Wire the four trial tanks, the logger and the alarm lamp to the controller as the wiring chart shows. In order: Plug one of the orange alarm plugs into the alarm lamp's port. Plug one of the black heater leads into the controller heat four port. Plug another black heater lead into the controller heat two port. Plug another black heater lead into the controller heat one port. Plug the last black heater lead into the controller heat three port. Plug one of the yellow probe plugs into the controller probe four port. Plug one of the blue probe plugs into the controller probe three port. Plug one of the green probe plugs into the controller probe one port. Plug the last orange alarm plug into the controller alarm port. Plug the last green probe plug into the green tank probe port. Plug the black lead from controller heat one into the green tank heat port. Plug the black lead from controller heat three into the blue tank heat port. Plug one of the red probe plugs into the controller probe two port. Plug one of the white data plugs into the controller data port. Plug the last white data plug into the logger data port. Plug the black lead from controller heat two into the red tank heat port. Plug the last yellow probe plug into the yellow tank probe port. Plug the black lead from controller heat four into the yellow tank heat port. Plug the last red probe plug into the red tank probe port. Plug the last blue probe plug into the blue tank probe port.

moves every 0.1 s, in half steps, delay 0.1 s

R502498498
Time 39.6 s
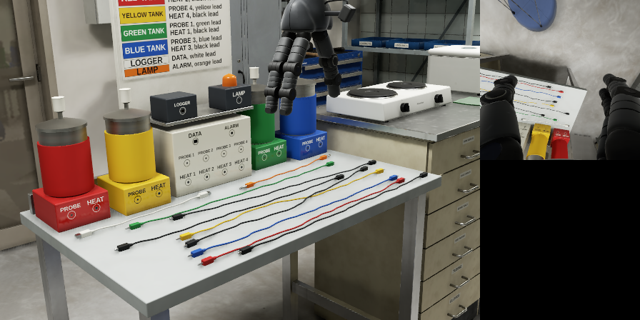C517 R530545500500600500436500423152t500408677i515590678m485590678e598454585

B502502500
B506508500
B512516500
B519524500
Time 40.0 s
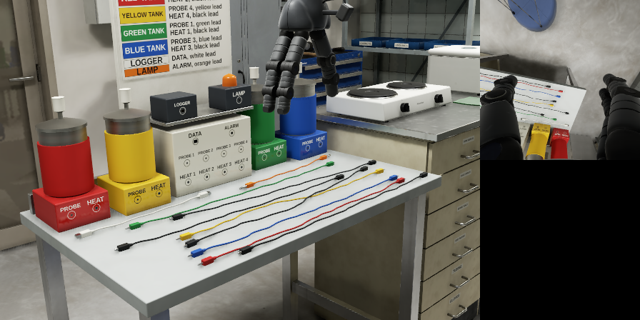C517 R528544500500600500436500423152t500408677i515590678m485590678e596454585

B525531500
B530537500
B535542500
B539548500
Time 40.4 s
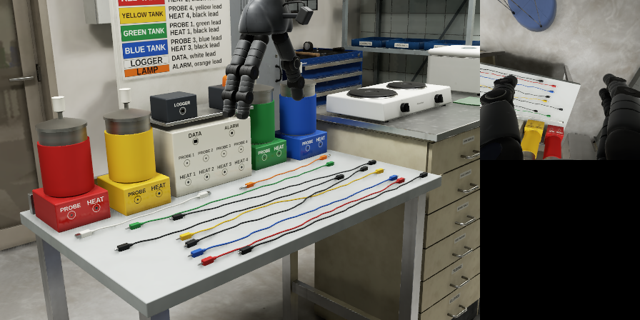C517 R509545496500600500436500423152t500408677i515590678m485590678e580454581

B540551500
B542553500
B543553500
B543553500
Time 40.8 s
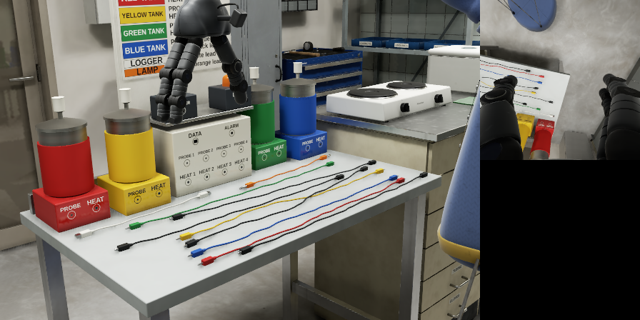C517 R482545491500600500436500423152t500408677i515590678m485590678e553454576

B541551500
B539548500
B535543501
B531538501
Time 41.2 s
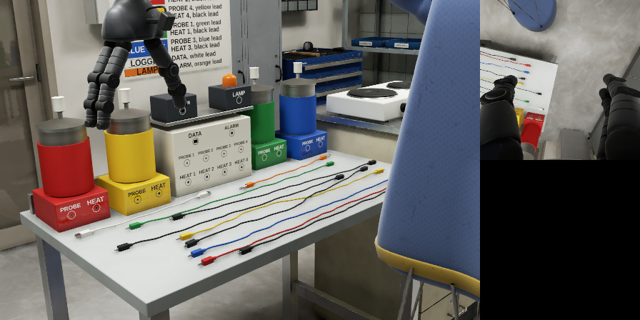C517 R454545485500600500436500423152t500408677i515590678m485590678e526454571

B525532500
B519525500
B514517500
B507509500
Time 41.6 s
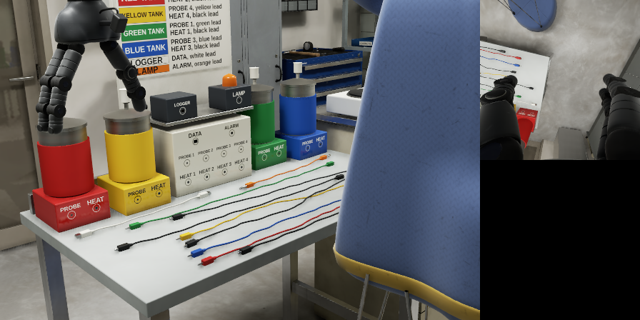C517 R439545481500600500436500423152t500408677i515590678m485590678e508454567

hold
hold
hold
hold
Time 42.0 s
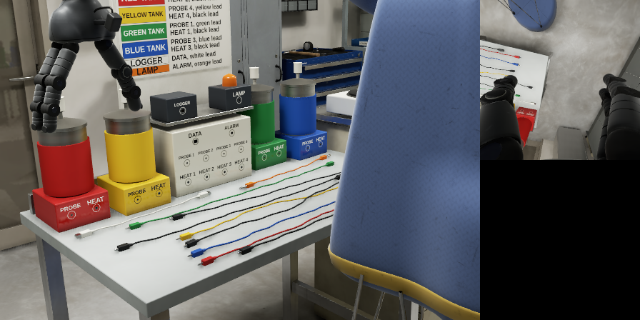C517 R438544481500600500436500423152t500408677i515590678m485590678e505454566

hold
hold
hold
Re496498504
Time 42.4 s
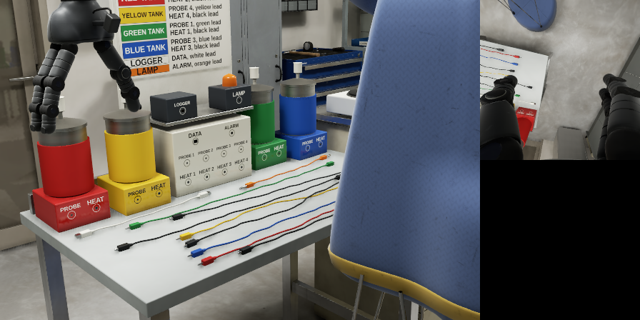C517 R437545481500600500436500423152t500408677i515590678m485590678e505454566

Re494496504
R502500498e492494506
Re492496506
Re490492506
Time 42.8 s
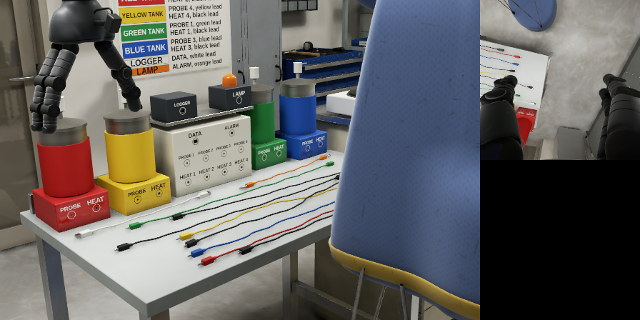C517 R437545481500600500436500423152t500408677i515590678m485590678e504453567

Re490492508
Re488490508
Re488488508
Re488486508
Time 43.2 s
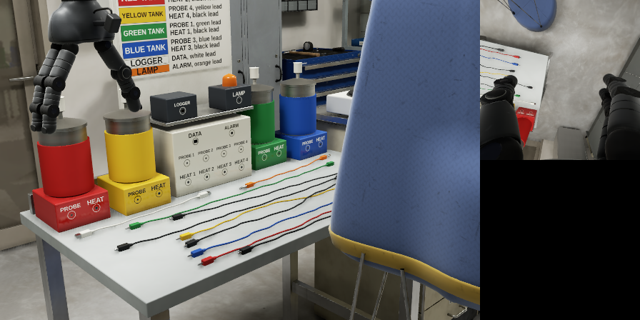C517 R437545481500600500436500423152t500408677i515590678m485590678e502450568

Re488488508
Re488488508
Re488486508
Re488486508
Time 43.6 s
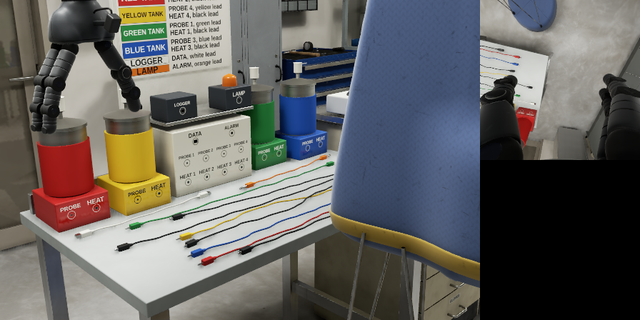C517 R437545481500600500436500423152t500408677i515590678m485590678e500447569

Re488486508
Re488486506
Re488488506
Re488488506
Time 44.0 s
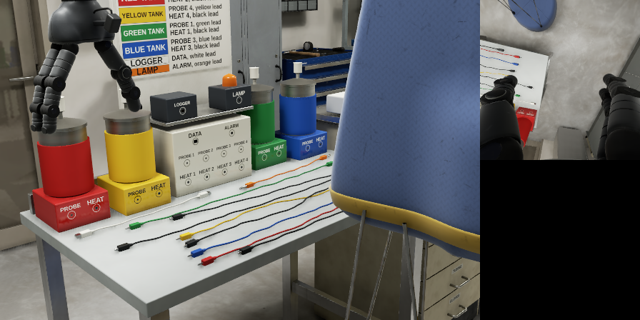C517 R437545481500600500436500423152t500408677i515590678m485590678e497443570

Re490486506
Re490486506
Re490486504
Re490486504
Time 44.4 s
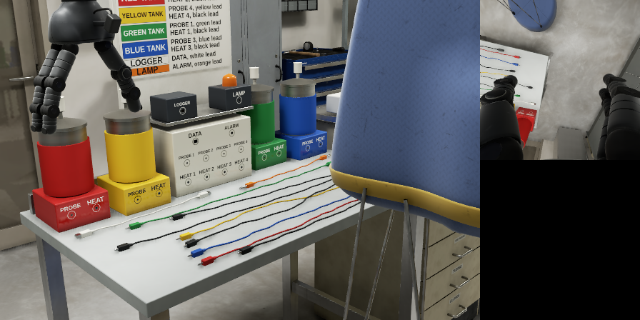C517 R437545481500600500436500423152t500408677i515590678m485590678e495439571

Re490488504
Re490488504
Re492486504
R502496500e494490504
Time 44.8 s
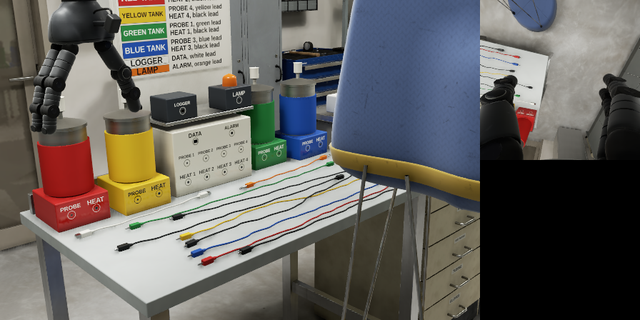C517 R437545481500600500436500423152t500408677i515590678m485590678e493436571

Re496494504
R502496498e496496504
hold
hold
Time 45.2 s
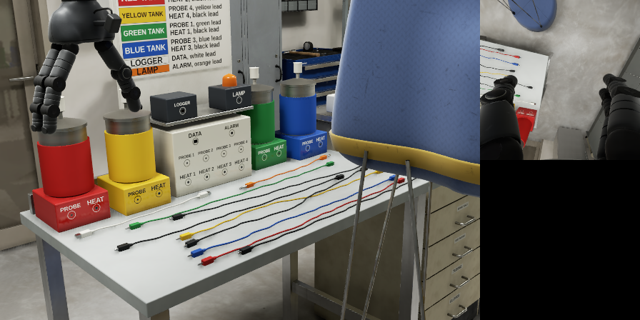C517 R437545481500600500436500423152t500408677i515590678m485590678e492434571

hold
hold
hold
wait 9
R508502512500498502500t500503500i500497500m500497500e508480506
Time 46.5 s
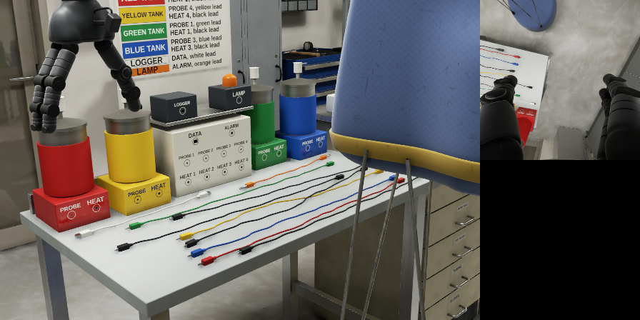C517 R437545481500600500436500423152t500408677i515590678m485590678e492434571

R515508526502496502500t500512500i500489500m500489500e518462514
R525514542502496504500i500488500m500488500
R533518553502494504500t500510499i500489499m500489499e525494550
R537520565502492506500t500508499i500490499m500490499
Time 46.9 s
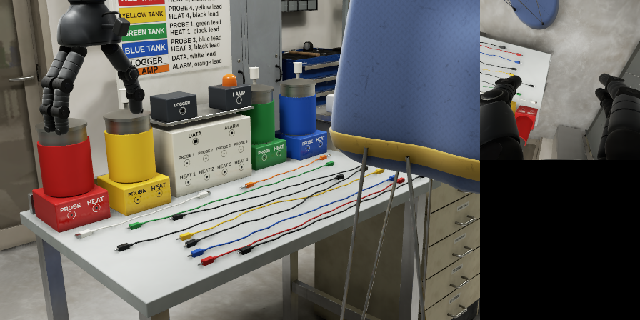C517 R440547486498600501438500422139t500418677i515580679m485580679e495429574

R539522569504492506500t500507500i500489500m500489500
R541526571504492506500t500506500i500488500m500488500
R541528573504492506500t500506500i500488500m500488500e535504565
R539526573504492506500t500507500i500488500m500488500
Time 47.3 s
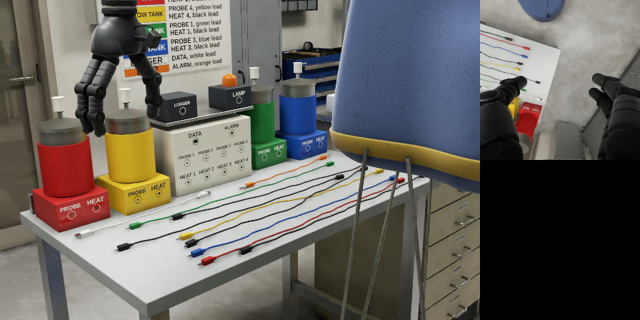C517 R448552502494600503443499418117t500427677i515567678m485567678e501429588

R539524573504492506500t500508500i500488500m500488500
R541524571504492506500t500509500i500488500m500488500
R543524569504492506500t500509500i500488500m500488500e541506559
R543524569504492506500t500509500i500488500m500488500
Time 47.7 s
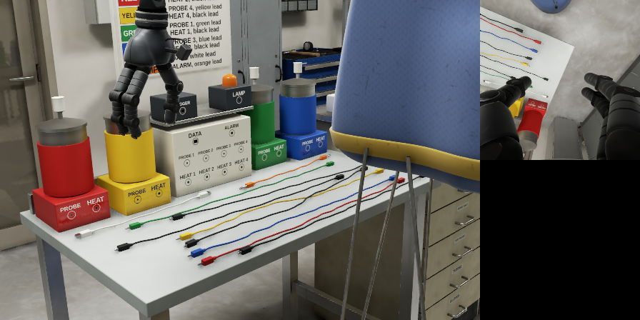C517 R456558518488599505448498415093t500436677i515552678m485552678e510430602

R541524571506492506500t500509500i500488500m500488500
R541526571506492506500t500509500i500488500m500488500
R539526571504492506500t500511500i500489500m500489500e553514561
R537528569504492506500t500512500i500495500m500495500
